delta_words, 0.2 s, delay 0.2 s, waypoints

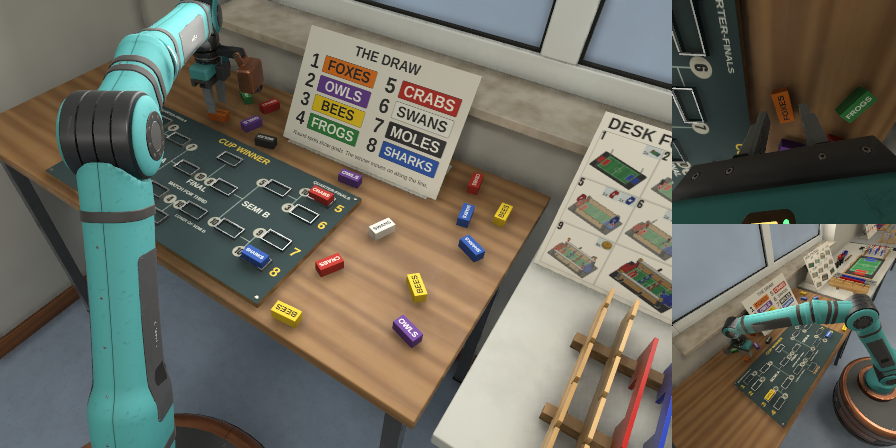R -301 707 1129, 1 100 0, 33 0 94, 42. Camera 1556, 0 71 70, 100 0 0

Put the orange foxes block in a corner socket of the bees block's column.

R down 23 near 1 tipaway 0
